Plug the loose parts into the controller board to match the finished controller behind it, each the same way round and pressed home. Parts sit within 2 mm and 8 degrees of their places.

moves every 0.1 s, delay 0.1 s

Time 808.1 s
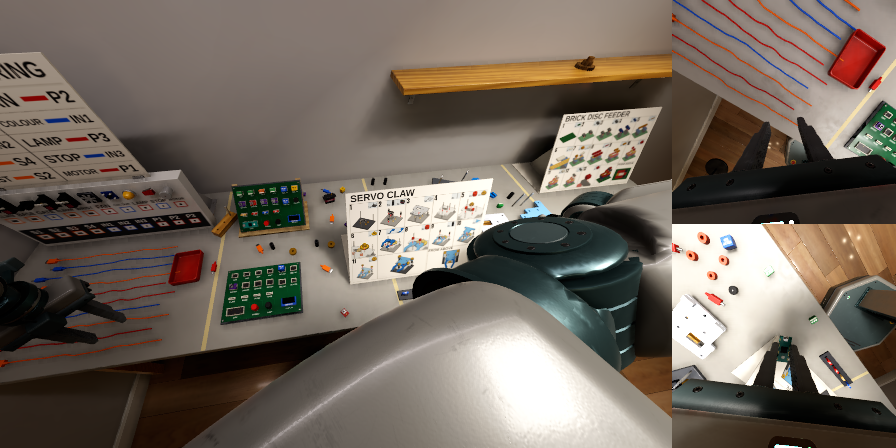C554 R610649322478597513441497419021e649513273 L365645274500600500566500575050e341546199 E467554

R416471506510472522500e509522483
R414474502506469520500e512535494
R413477497503465518500
R414480493500461513500
R415483490499458509500
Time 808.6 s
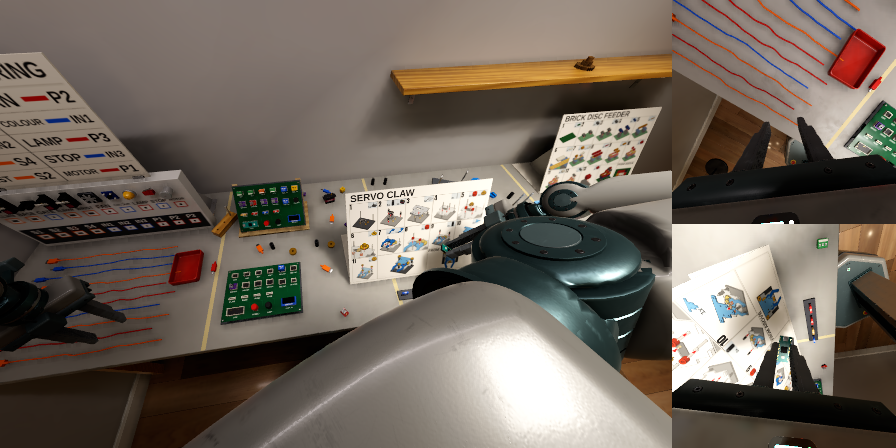C554 R573638323448586502486494401021e652524275 L365645274500600500566500575050e341546199 E467554

R418486487498455504500
R423489484499454500500
R430490483500455497500
R437492484502458495500
R443493485504460495500
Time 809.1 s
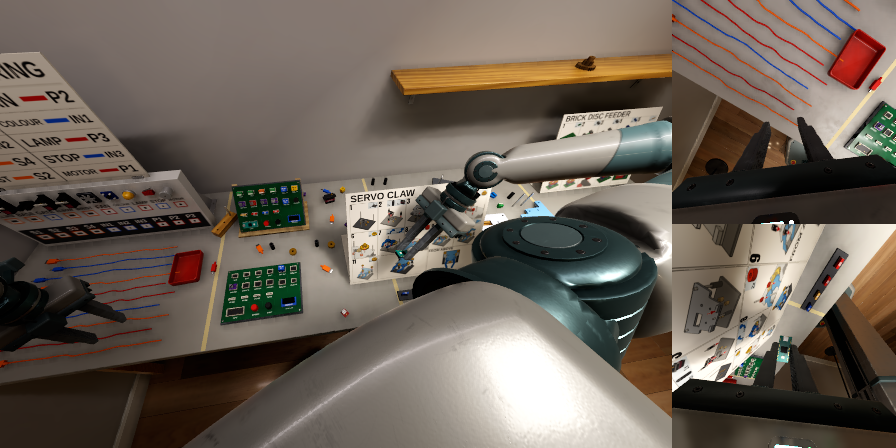C554 R541633316459585468551492414021e644543313 L365645273499600500566500575050e341546198 E467554

R446494486505462495500
R448494486506463495500e422551586
R448494487508463495500e410545582
R448495487509463496500
R446496487510463497500
